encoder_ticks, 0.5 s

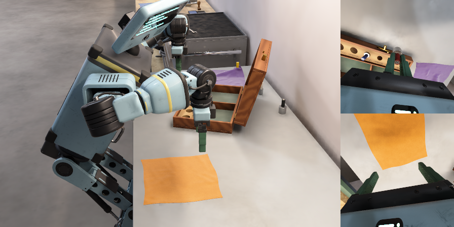R joints 31 108 19 115 114 -97 29, 387 -440 164, 0 0 -100, 0 100 0, 110. L joints 136 51 -71 134 118 -105 78, 336 199 156, 0 1 -100, 18 98 1, 14. Torso joints 327. Base. Camera 302 -1460 794, -1 88 -47, 100 -1 -4
2397,3280,2264,3352,3342,943,2383,110,3598,2623,1242,3571,3389,855,2938,14,327,0,0,2048

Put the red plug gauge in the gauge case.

2399,3280,2264,3351,3343,942,2383,110,3614,2396,1203,3455,3350,892,3002,0,325,0,0,2048
